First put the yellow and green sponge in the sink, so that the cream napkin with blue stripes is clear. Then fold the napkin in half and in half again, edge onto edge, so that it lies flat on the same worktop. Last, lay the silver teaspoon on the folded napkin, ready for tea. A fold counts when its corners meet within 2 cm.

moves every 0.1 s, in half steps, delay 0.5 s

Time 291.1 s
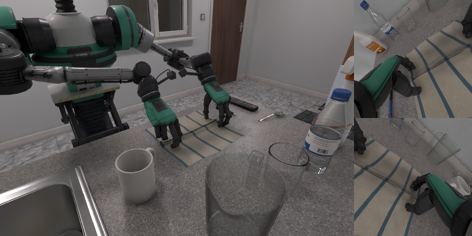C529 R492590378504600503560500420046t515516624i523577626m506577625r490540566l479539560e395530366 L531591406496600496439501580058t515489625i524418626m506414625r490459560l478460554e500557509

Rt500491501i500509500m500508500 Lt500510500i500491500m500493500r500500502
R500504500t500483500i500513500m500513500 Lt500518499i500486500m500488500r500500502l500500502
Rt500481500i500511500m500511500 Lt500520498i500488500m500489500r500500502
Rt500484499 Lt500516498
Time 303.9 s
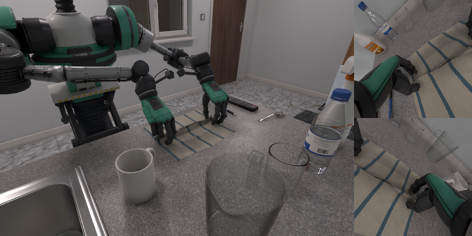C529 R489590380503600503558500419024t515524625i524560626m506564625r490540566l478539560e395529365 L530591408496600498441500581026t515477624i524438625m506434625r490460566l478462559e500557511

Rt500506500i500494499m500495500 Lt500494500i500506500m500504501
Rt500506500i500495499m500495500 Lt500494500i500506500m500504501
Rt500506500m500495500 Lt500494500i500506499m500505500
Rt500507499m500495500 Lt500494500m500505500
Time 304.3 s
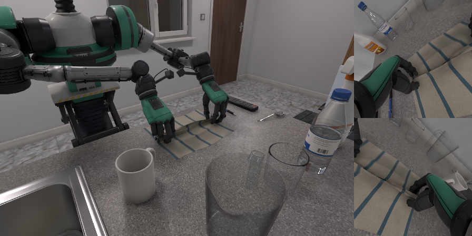C529 R489590380503600503558501419012t515529625i524554626m506558625r490540566l478539560e395529366 L530591408496600498441500581015t515472625i524444626m506439625r490460566l478462559e500557511

Rt500506499m500495500 Lt500493499m500505500
Rt500507498i499497499m500498499r500500499l501500499 L502508501t500492499m500505500
Rt501512496i498495498m499497498r500500497l501500497 Lt500492499m500505500
Rt501514496m499496498 Lt501495499m500501500
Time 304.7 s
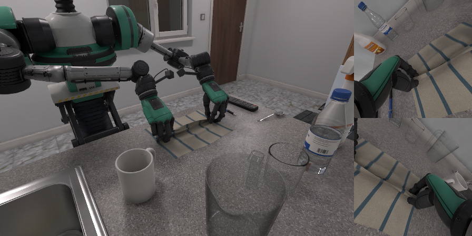C529 R489590380503600503558501419000t515535625i524547625m506551625r490540566l478539560e395529365 L530591408496600498441500581003t515467625i524451625m506445625r490460566l478462559e500557511

R501506498m499496498r500500497l501500497 Lt501489497i498504498m500503498r500500499l501499499
Ri498494498r500500497l501500497 Lt501485495i498506497m499505497r500500497l501499497
R501508498t501513496r500500497 L503508499
Rr500500497l500500498 Lr500500497l501500497
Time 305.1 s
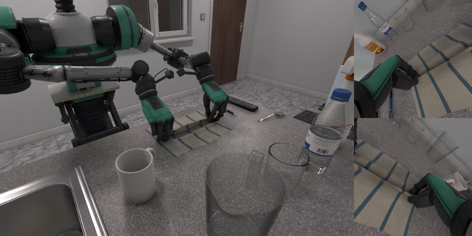C529 R489590380503600503558501419000t515536625i524547625m506549625r490540565l479539559e395529365 L530590408496600498441499581000t515464626i524451625m506451626r490460566l478462559e500556511

Rr500500497l500500498 Lr500500497
Rl500500498 L502506501i497506498l500500498
Rr500501498l500501498 Lr500500497l500500498
Ll500500498
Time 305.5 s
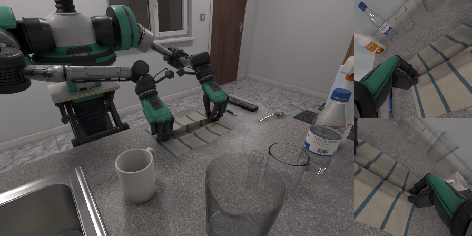C529 R489590380503600503558501419000t515537625i524548625m506548625r490540561l480539555e395529366 L530590408496600498441499581000t515463625i525451625m506451625r490460563l479461557e500557511

R499506497r499501498 Lr500499497l500499498
R501492498l500501499 L503490499l500499498
R502474496r500501499 L503474497
R503458497r500502499l500501499 L502458496r499499499l500499499
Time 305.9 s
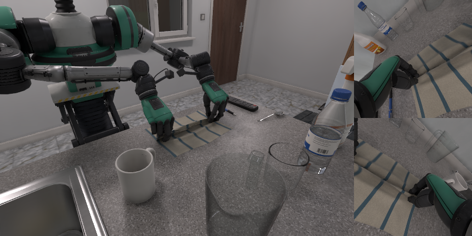C529 R489590380503600503558501419000t515537625i524547625m506548625r491540558l479540553e395529366 L530591408496600498441499581000t514463625i524451625m506451625r490460560l479461554e500557511

R501454498 L499454497
R503454499 L499454497l500499499
R503458499 L499458497r500499499
R503474499 L499474497
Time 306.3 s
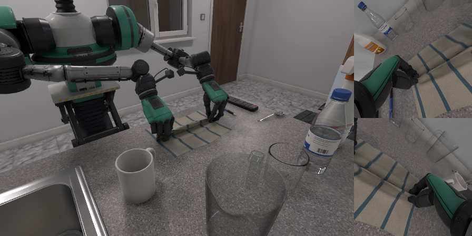C529 R490588380503600503558501419000t515537625i524547625m506548625r490541557l478541551e395528365 L530588407496600498441499581000t514463625i524451625m506451625r490459557l479460552e500556510

L501490498r500499499
L500498500
hold
hold
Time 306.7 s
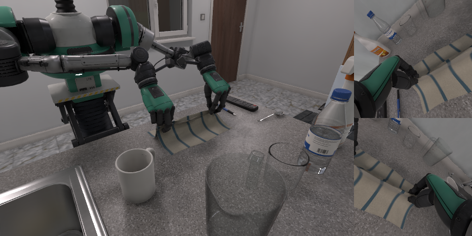C529 R490579380503600503558501419000t515537625i524547625m506548625r490543556l478542551e395524365 L530579407496600498441499581000t514463625i524452625m506451625r490458556l478458551e502554508

hold
R499482491501504498500 L502484486497506501500
R497464481500508496500 L504466469495510502500
R496454474498510495500 L507456457493510501500
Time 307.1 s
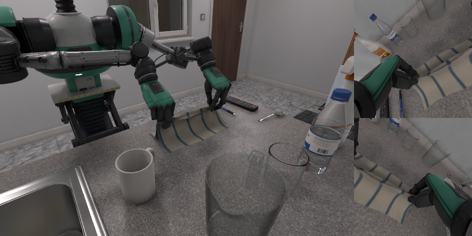C529 R490577380503600503558501419000t515537625i524547625m506548625r490543556l478542551e395523365 L530578407496600498441499581000t514463625i524452625m506451625r490457556l478458551e503553508

R497456471495512496500 L507456453494512500500
R499460467494514498500 L507460447494514498500
R498464464494516498500 L510466441493516497500
R497474462493518497500 L510474435491518496500
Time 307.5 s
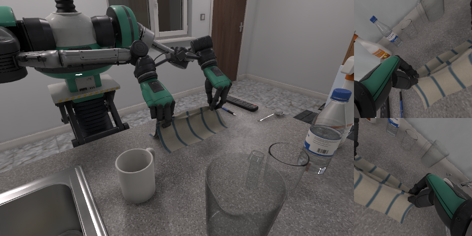C529 R490573377505600502555499417000t515537625i524547625m506548625r490543556l478542551e394522364 L531573402495600496445501584000t514463625i524452625m506451625r490457556l478458551e503554504

R497480460491520496500 L510482430491518496500
R497486460491520496500 L511486427491520496500
R498490458491520496500 L511490427491520496500
R499494461493520497500 L509492432491518496500
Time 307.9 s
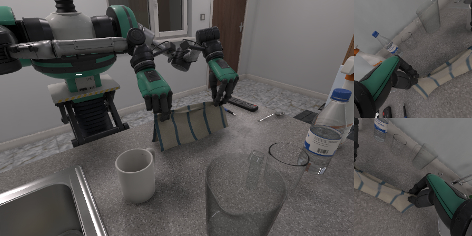C529 R490565371507600499547496412000t515537625i524547625m506548625r490543556l478542551e394518363 L532566392496600493453504588000t514463625i524452625m506451625r490457556l478458551e506553493

R499494467493518497500 L508492440491516496500
R500494480 L505494463
R500498494498504499500
L499500502498500499500
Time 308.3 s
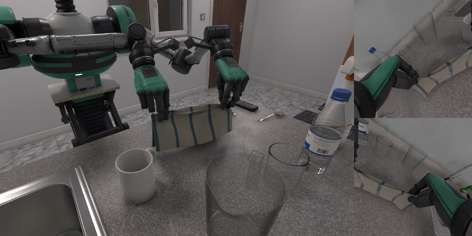C529 R490562362509599491534489407000t515537625i524547625m506548625r490543556l478542551e394516364 L534563377497599488467510594000t514463625i524452625m506451625r490457556l478458551e506552479

hold
R499498502
hold
hold
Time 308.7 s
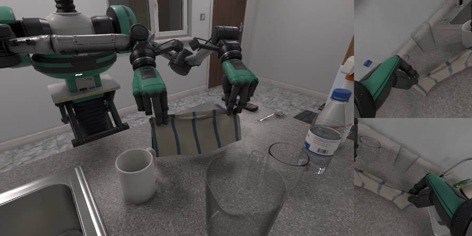C529 R490561357509599488526486404000t515537625i524547625m506548625r490543556l478542551e395515365 L535562368497599485474514596000t514463625i524452625m506451625r490457556l478458551e505551471

hold
hold
hold
hold
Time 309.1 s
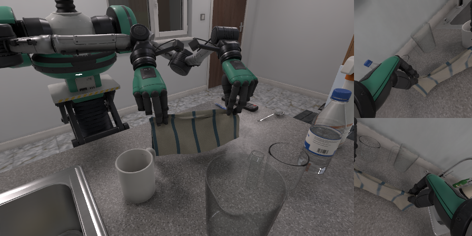C529 R490561357509599487526485404000t515537625i524547625m506548625r490543556l478542551e395515365 L535562368497599484474515595000t514463625i524452625m506451625r490457556l478458551e505551472

hold
hold
hold
R496518514488500497500 L499518513490500498500
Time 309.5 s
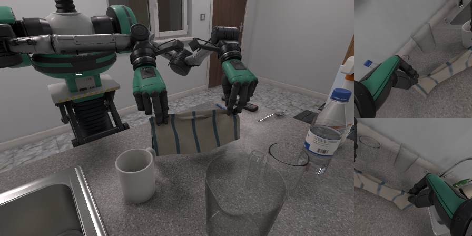C529 R490561357509599487526485404000t515537625i524547625m506548625r490543556l478542551e395515365 L535562368497599484474515595000t514463625i524452625m506451625r490457556l478458551e505551472

R492538529478498495500 L495536526479500493500
R489542547473498493500e513522510 L492542544471500492500
R487532557471500492500e518510514 L487534557469500491500
R483526567473502493500 L483526567474500494500
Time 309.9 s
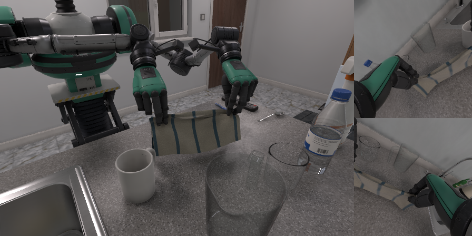C529 R490561357509599487526485404000t515537625i524547625m506548625r490543556l478542551e395515365 L535562368497599484474515595000t514463625i524452625m506451625r490457556l478458551e505551472

R481524570478502495500 L479524569480502496500
R483524571484500497500e523532523 L479522569484502497500
R482532568487500499500e520556524 L480530568488502497500
R484538565490500498500e517570527 L482538564490500498500
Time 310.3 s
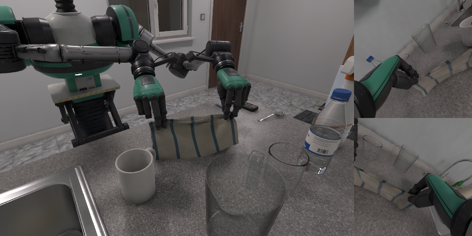C529 R488569365514594470525467409000t515537625i524547625m506548625r490543556l478542551e397518366 L534569376502594466475534591000t514463625i524451625m506451625r490457556l478458551e501560489

R484542563490500498500e517562531 L483542560490500498500
R487542557492500499500e516550533 L486544555492500499500
R488542549494500500500e515540530 L488542549494502500500
R488540543494500500500e518520529 L490540544
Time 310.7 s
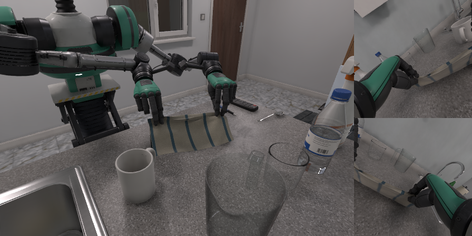C529 R484574379517589458524455414000t515537625i524547625m506548625r490543556l478542551e403524371 L530574390505589454476546586000t514462625i524451625m506450625r490457556l478458551e496562510

R490536539e523494527 L491536537498500499500
R494520524498500499500e518486519 L495520522
L499508508
L500500500
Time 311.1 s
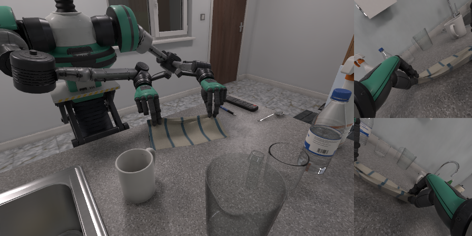C529 R481583391518586453523450417000t515537625i524547625m506548625r490543556l478542551e406535378 L527583402506585448477551583000t514462625i524451625m506450625r490457556l478458551e487563524

hold
hold
hold
Rt501511496i499496498m500498498l500500501 Lt501488496i498505498m500504498r500500501l500500501
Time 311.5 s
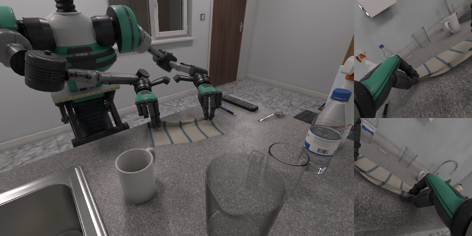C529 R480587397518585451523447418000t515537625i524547625m506548625r490543556l478542551e409534382 L526588408506585447477553582000t514462625i524451625m506450625r490457556l478458551e483563528

Rt501504498i500504501m501505500r500498503l501499503 Lt501496498i500497500m501496499r500501504
Rt500495499i501512502m501513500r500498507l501498507 Lt501505499i500488501m501488500r500502508l501502505
Rt500493500i500514501m500515501r500499505l500499504 Lt501509499i500490499m500486500r500501506l501503508
Rt501492500i501517500r500500503l500499502 Li500488500r500500503
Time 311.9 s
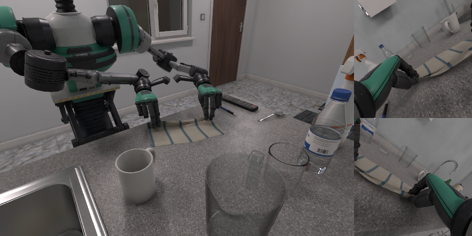C529 R480587396518585451523448418000t515537625i524547625m506548625r490543556l478542551e409534381 L526588408506585448477552582000t514462625i524451625m506450625r490457556l478458551e483563528

Ri500510498r500500502l500500502 Lt500505500r500500502
Rm500501500 Lr500500502
Ri500501500r500500502
R498488506502500501500t500496500i500504500m500504500r500500502l500500501e504482500 L498488506502500501500t500504500i500496500m500496500r500501501
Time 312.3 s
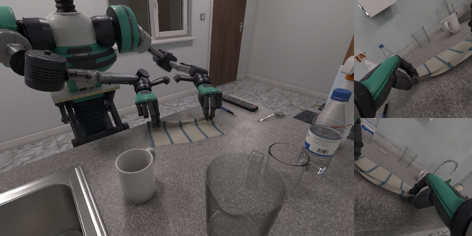C529 R480587396518585451523448418009t515533624i524555627m506560625r490541562l479540556e409534381 L526588407506585448477552582009t515466624i524443625m507440625r490459563l479461556e483563528

R496470516506500502500l500500501e511456500 L494468515506500500500r500501501
R497452523509500504500t500501500i500499500m500499500e513444501 L490452518511504500500t500499500i500501500m500501500
R498444525511500505500r500499501e510448502 L489446515513508501500e528460510
R502452520510488508500l501499501e496466490 L491450501516522498500e547450496
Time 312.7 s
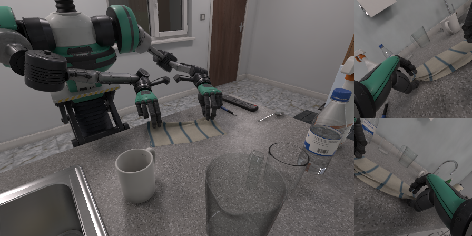C529 R480587396518585451523448418020t515529624i524565625m506564625r490541564l478540558e409534381 L526588407506585448477552582020t515471624i524436625m506436625r490459565l479461559e483563528

R506468511508464516500e474492465 L494464482518540494500e564444473
R508480501507448520500e456516449 L499476471518554493500e569452449
R509484499505444519500e451514447 L501482468516558492500e561470432
R510486498505444519500e455484453 L501484468516558492500e550492417
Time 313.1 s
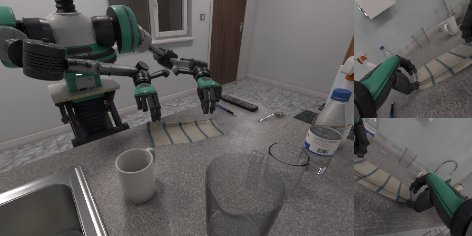C529 R479579401517588456524453415022t515528624i524566625m506565625r490541566l478540559e411525382 L525579411505588453479547586022t515472624i524435625m506435625r490460566l479461559e486558530

R511484500505444519500e458462456 L500484470516558492500
R513484501505444519500 L496484468516558492500
R514484502507442520500 L495484465516560492500
R513484499507442520500 L496482464517560490500
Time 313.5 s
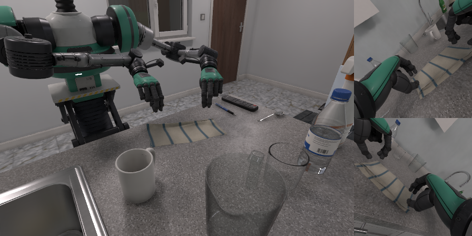C529 R481574403517592466555462426020t516529624i524565625m506564625r490540566l479539560e404525373 L524574406495594465513535593020t515471624i524436625m506435625r490460566l479461559e499549521

R513486499507442520500 L494484463517560490500
R513486499507442520500 L494484463519560491500
R513486499507442520500 L494484463519560491500
R515484500507442520500 L491486464517558490500
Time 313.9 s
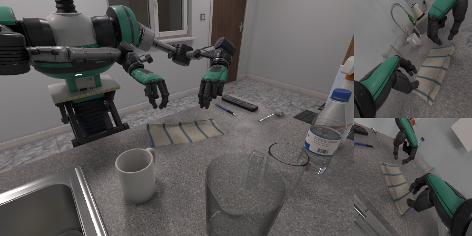C529 R484571403515596475585475454020t516529624i524565625m506564625r490540566l479539560e396518365 L523572400489597481553522582020t515471624i524436625m506436625r490460566l479461559e507550499

R515484500507444520500 L491488466516558492500e485430392
R513488501506456516500 L494488474514546493500e484430415
R508492501505476509500 L499490487507522494500e490458457
hold
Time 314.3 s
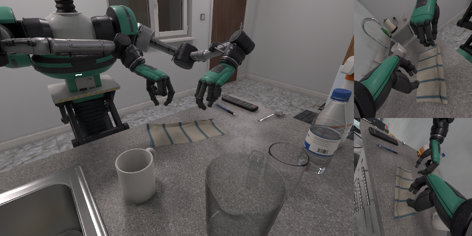C529 R486568403509598484599490493020t516529624i524565625m506564625r490540566l479539560e389513361 L522569392491600498585509552020t515471624i524436625m506436625r490460566l479461559e508543472

R499500502500500500500 L499500502500500500500
hold
hold
hold
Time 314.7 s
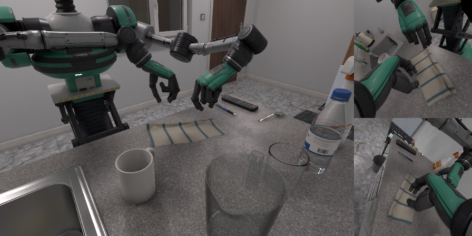C529 R488566403502599489597500523020t516529624i524565625m506564625r490540566l479539560e390512361 L521566387497599510597500523020t515471624i524436625m506436625r490460566l479461559e505531455

hold
R523516503499500497500t499496500i500504500m500504500 L482518497t500503500i500498500m500498500e504510517
R545534506497498497500 L461540494500498500500e507524525
R558546507494498498500t500497500 L449556492499496502500
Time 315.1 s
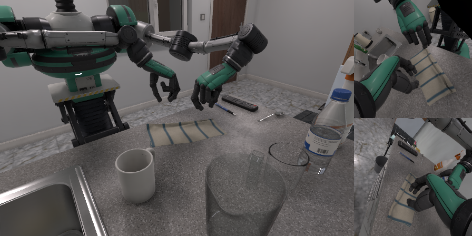C529 R488566404502599489597500523020t516529624i524565625m506564625r490540566l479539560e390512361 L520566387497599510597500523020t515471624i524436625m506436625r490460566l479461559e505531455

R560548506495498496500 L447556491499496502500
R550552504495498496500 L457556493
R534548501 L469550496
R520544498 L483546499499498502500
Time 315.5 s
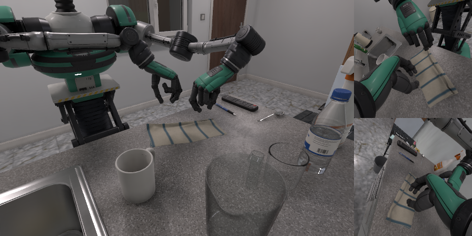C529 R493569404503599489597500524026t515526624i524568625m506567625r490540566l479539560e393514363 L516570387498599510597500524023t515473624i524434625m506434625r490460566l479461559e506534457

R510540498e506538507 L490542502
R505524498 L497526503
R500510500
hold
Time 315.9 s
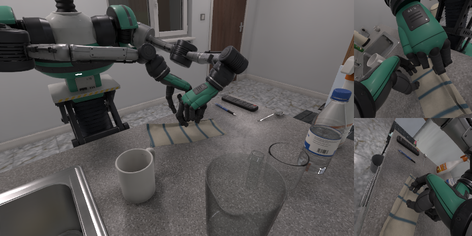C529 R503580405505599486597499525028t515525624i524569625m506568625r490540566l479539560e401519370 L508582385497599510597501525025t515473624i524434625m506434625r490460566l479461559e505541460

hold
hold
hold
R500502500 L500500500
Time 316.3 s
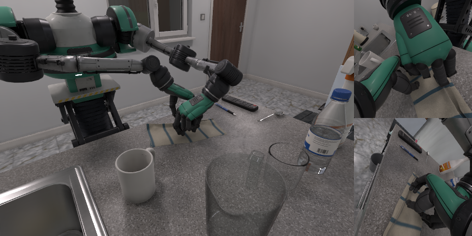C529 R505585404505599486597498525028t515525624i524569625m506568625r490540566l479539560e402524371 L506588386496599510597502526025t515473624i524434625m506434625r490460566l479461559e505544461

R500510500 L500506500
R500518500 L499512502
R500520500 L499514502
R501518498 L499514502
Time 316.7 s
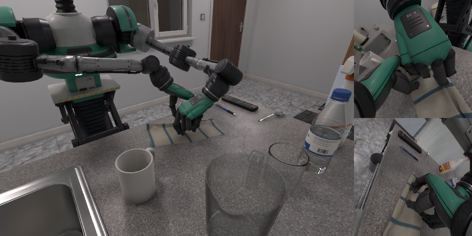C529 R505585404506599486597498525028t515525624i524569625m506568625r490540566l479539560e402524370 L506588386496599509597502526025t515473624i524434625m506434625r490460566l479461559e505544461

R501514498 L499512502
R501510498 L499510502
R499508497 Lt500499501m500499501
R499510497
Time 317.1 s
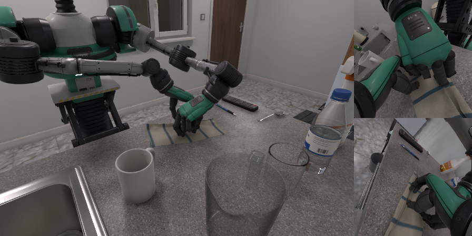C529 R505588404505599486597498525028t515525624i524569625m506568625r490540566l479539560e402526371 L506590386496599509597502526025t515473624i524434625m506434625r490460566l479461559e504545462

Ri500500501 Lt500499501
hold
Lt500499500m501498501
Rt500500501
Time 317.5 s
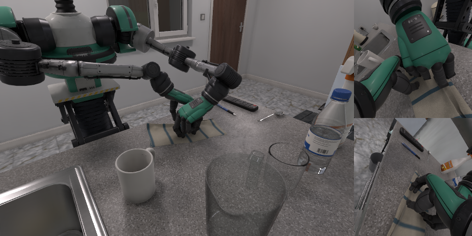C529 R505590404506599486597498525028t515525624i524568625m506568625r490540566l479539560e402527371 L506590386496600509597501526025t515474624i524434625m506434625r490460566l479461559e504545462

R499510497499500502500
R499512497500500500500 L500512500502500501500
R499512497501500498500i500502500
R499512497501500498500
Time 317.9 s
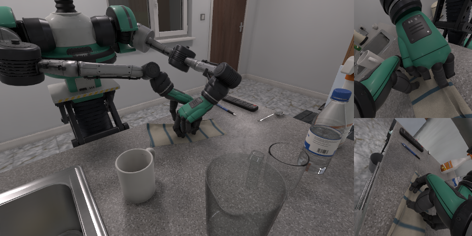C529 R505590404507599486597497525028t515525624i524567625m506568625r490540566l479539560e402527371 L506590386496600509597501526025t515473625i524434625m506434625r490460566l479461559e504545462

L502510501
Ri500499500 Lt500499499m499497501
R500510496i500499500
Rt501499500
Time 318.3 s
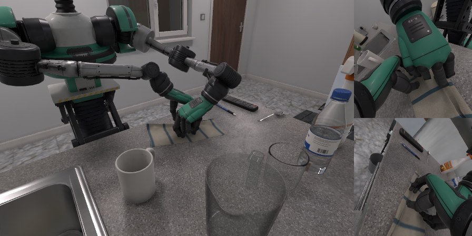C529 R505590404508599486597496525027t515526625i524568626m506568625r490540566l479539560e402527371 L506590386497600509597501526024t515473625i524434625m507434625r490460566l479461559e504545462

hold
Rt501503500i500497500m500497500 Lt500498500i500503500m500501501
Rt501505500i500495500m500495500 Lt500497501i500505500m500504501
Ri500495500m500495500 Li500505500
